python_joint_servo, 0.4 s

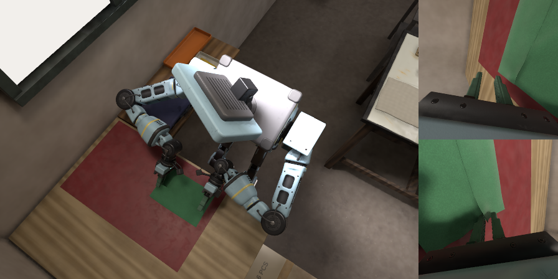R joints 94 55 -92 135 23 -79 -4, 470 -208 23, 65 2 -76, 76 2 65, 15. L joints 98 17 -101 127 3 -110 12, 466 32 82, 89 2 -45, -45 -1 -89, 28. Torso joints 384. Base. Camera 684 222 1364, -36 -24 -90, -55 83 0
right.servo_j([1.639, 0.963, -1.612, 2.357, 0.400, -1.381, -0.066])
right.gripper.move(0.015)
left.servo_j([1.704, 0.302, -1.756, 2.224, 0.049, -1.927, 0.203])
left.gripper.move(0.028)
torso.move(0.384)
base.move(0.000, 0.000, 0.000)

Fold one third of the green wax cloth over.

right.servo_j([1.706, 0.934, -1.565, 2.277, 0.732, -1.392, -0.179])
left.servo_j([1.686, 0.320, -1.621, 2.231, 0.300, -1.897, 0.161])
left.gripper.move(0.032)
